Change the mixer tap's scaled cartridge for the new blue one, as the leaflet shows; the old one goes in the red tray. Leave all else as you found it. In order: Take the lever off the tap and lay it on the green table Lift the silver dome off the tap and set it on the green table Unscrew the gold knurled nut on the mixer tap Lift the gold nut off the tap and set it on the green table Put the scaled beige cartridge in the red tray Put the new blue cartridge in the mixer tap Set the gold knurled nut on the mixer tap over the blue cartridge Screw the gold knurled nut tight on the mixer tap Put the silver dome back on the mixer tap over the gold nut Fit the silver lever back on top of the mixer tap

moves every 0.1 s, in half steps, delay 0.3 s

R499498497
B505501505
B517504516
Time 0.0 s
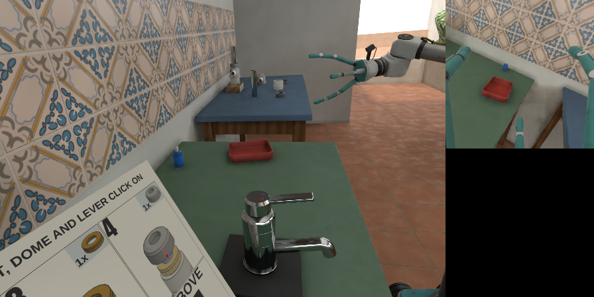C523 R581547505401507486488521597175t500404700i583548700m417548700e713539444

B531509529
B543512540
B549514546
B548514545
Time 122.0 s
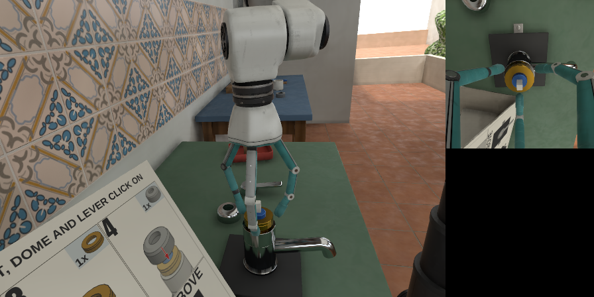C523 R508576353501600500584499446060t500463700i531518699m468518699e521472438

R501498498500370500500e498482489
R502496497500370500500
R504496498499368502500
R503498499500368500500
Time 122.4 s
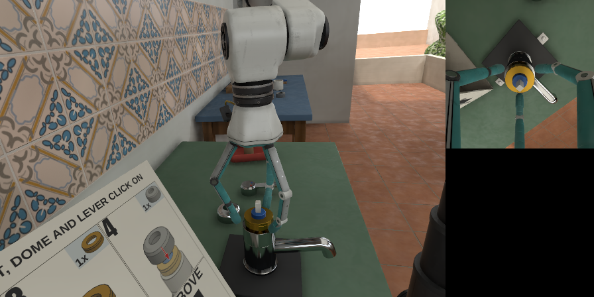C523 R508576353501600500598499522060t500463700i531518699m468518699e520469437

R503498499500376500500e499486494
R501498498500414500500
R501498498499454502500
R503498499
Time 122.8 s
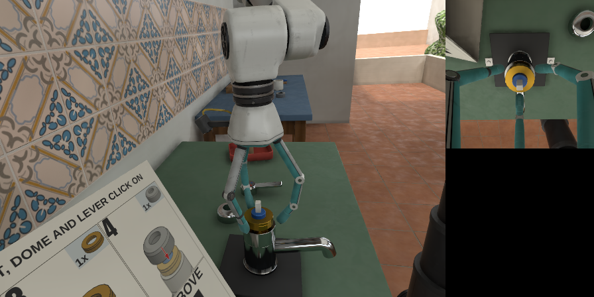C523 R508576353501600500553500584060t500463700i531518699m468518699e520466436

hold
hold
Rt500503500i498499500m502499500
Rt500509500i493496500m507496500
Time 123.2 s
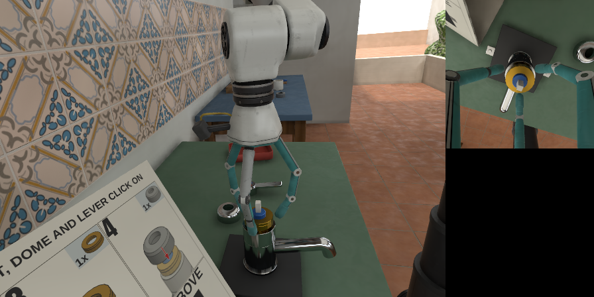C523 R508576353500600500535500594060t500463700i531518699m468518699e520465436

Rt500502500i498499500m502499500
Rt500507498i491495498m509495498
Rt500504499i496498499m504498499
Rt500510498i489494498m511494498
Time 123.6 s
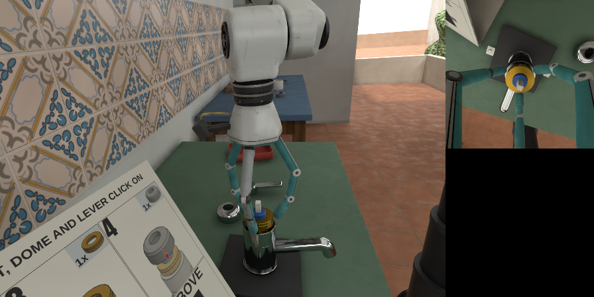C523 R508576353500600500535500593051t500468700i527516699m472516699e520465436

Rt500515497i482489495m518490495
Rt500516496i480488494m520489494
R503498499502508501500i480489494m520489494
R503498499500546500500
R503498499500590500500
R503498499500622500500i479490494e501514503
R503498499501634498500
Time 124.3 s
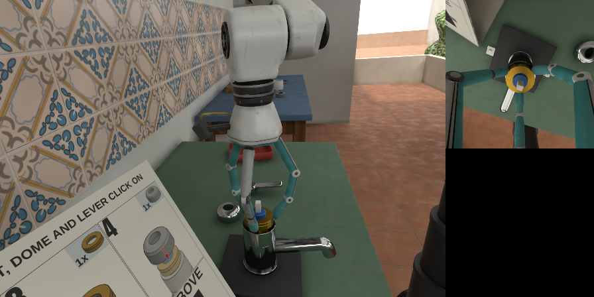C523 R508576353500600500539500592046t500472699i526514699m474515699e520465436

R504498498501636498500
R504498498500636500500e502516508
R504498498500636500500i478491494m519488494
R504498498500638500500
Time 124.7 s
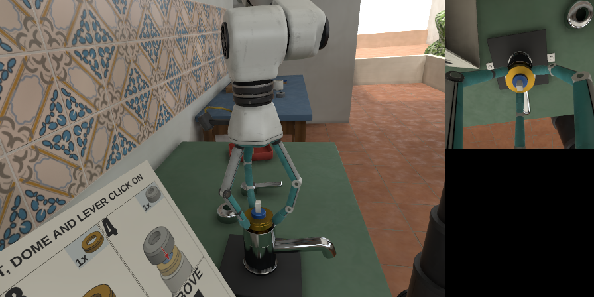C523 R508576353500600500589500545045t500472699i526514699m475515699e520468437

R504498498500638500500e502514508
R504498498500638500500
R505498496500636500500
R503498495500636500500
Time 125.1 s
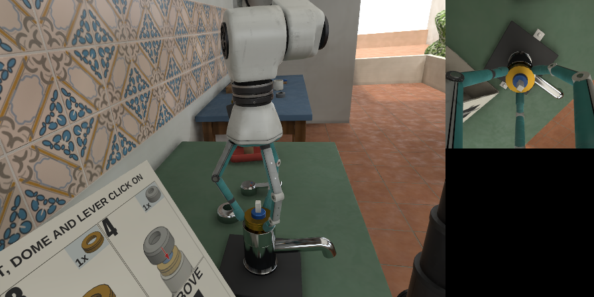C523 R508576353500600500594500465045t500472699i526514699m475515699e521471438

R502498497500638500500e504522505
R502498497500638500500i478492494
R502498497500638500500
R502498497500638500500e504524505
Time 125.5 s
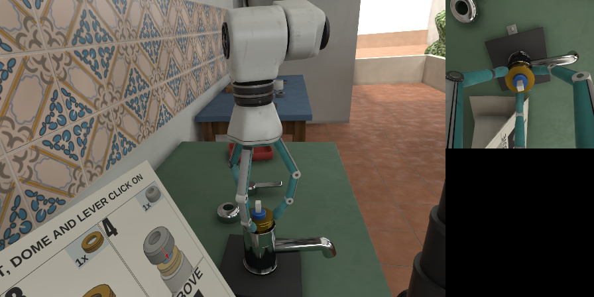C523 R508576353500600500538500408045t500472699i526514699m474515699e521475439

R501498496500638500500
R501498496500636500500e504520505
R501498496500626500500
R499498497500614500500
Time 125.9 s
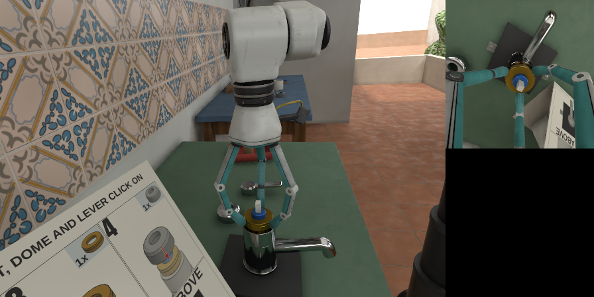C523 R508576353500600500457500410045t500472699i525515699m474515699e522478440

R499498497499598502500
R501498498501584503500e504516505
R501498498502570501500
R501498498500560500500
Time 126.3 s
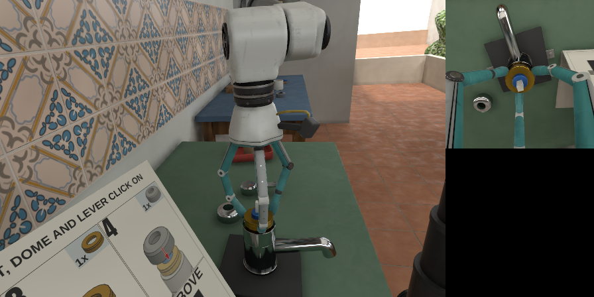C523 R508576353501600500407500462045t500472699i525515699m474514699e523482441

R501498498500550500500
R501498498500540500500
R501498498500526500500
Ri477494493m518485494
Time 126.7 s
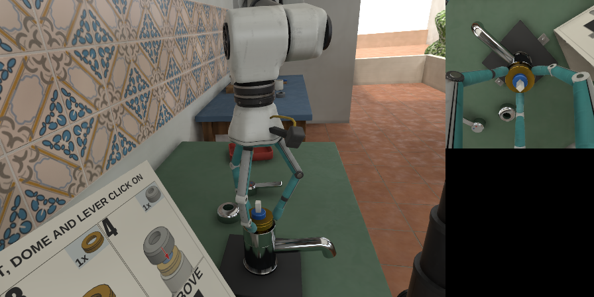C523 R508576353500600500400500503045t500472699i525514699m475516699e523485441

hold
Ri476496494m517483494
hold
R501498498t500511498i483496496m513487496
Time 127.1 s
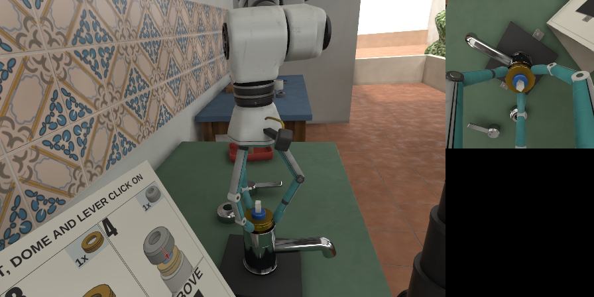C523 R508576353500600500402500517045t500472699i526513699m476517699e524485441

Rt500504499i494499499m505496499
Rt500499500i501500500m500501500
Rt500499500i501501500m499501500
Rt500499500i501501500m499501500
Rt500498500i502501500m498501500
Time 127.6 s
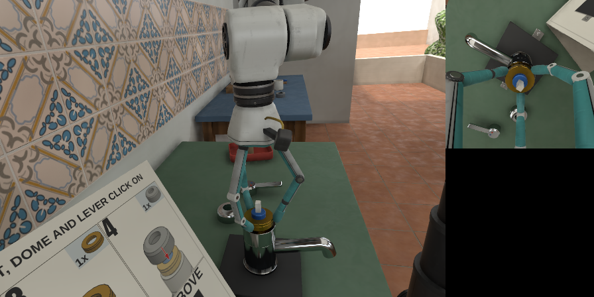C523 R508576353500600500402500517047t500471699i527513699m475517699e524485441

Rt500494500i504503500m495502500
Rt500488500i509506500m490504500
Rt500486500i511508500m488505500
hold
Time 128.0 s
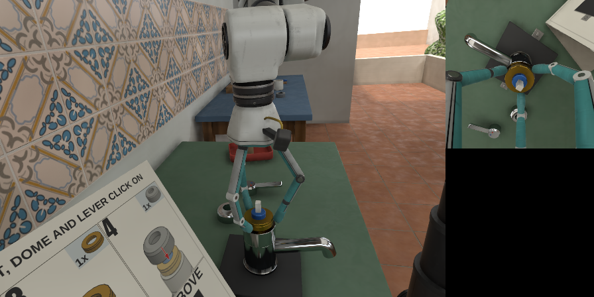C523 R508576353500600500402500518055t500467699i530515699m472519699e524485441

Rm495502500
hold
R503494499
R501470498e495478504
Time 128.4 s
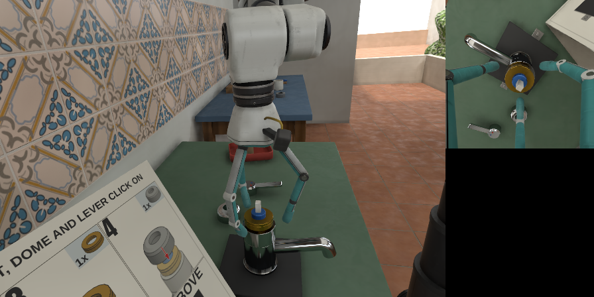C523 R508576353500600500402500518081t500453699i540523699m460524699e524485441

R501442498
R501414503
R500404512500498500500
R490414537500494500500
R483436563500490500500
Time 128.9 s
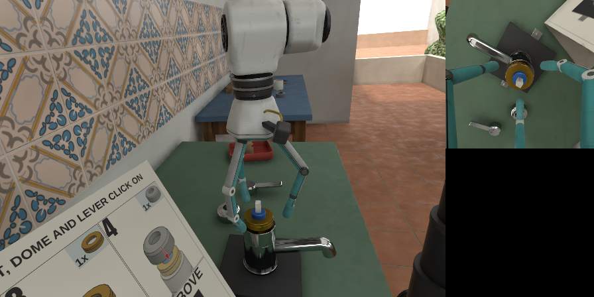C523 R508571353500600500402500518081t500453699i541523699m459524699e523481442

R473470590500488500500e516472582
R466500604503486499500
R465534609503486499500
R469558604501486498500
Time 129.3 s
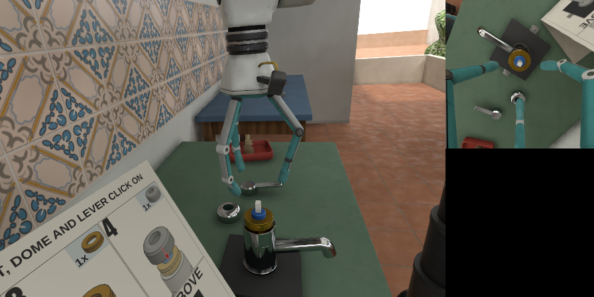C523 R506557360500600499401500514081t500453699i541523699m459524699e524474452

R471578593500486500500
R474588584500486500500
R478600571502484501500e526536541
R481602562502486501500e522536529
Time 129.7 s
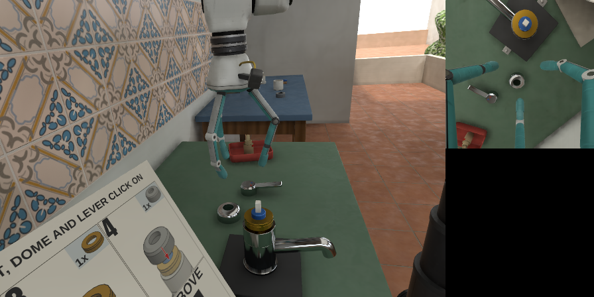C523 R499563379500600500400500506081t500453699i541523699m459524699e529476466

R487592546502488501500
R491574532499490502500
R496544517
hold
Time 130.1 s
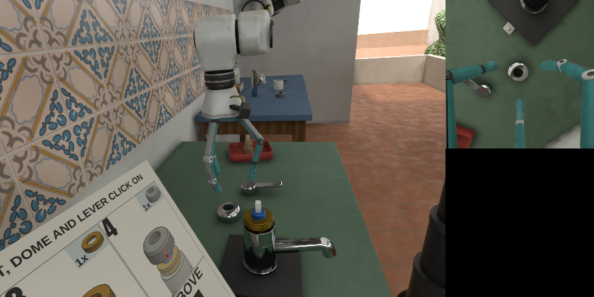C523 R495581392501600500400501497081t500453699i541523699m459524699e532483471

hold
hold
hold
R502524497
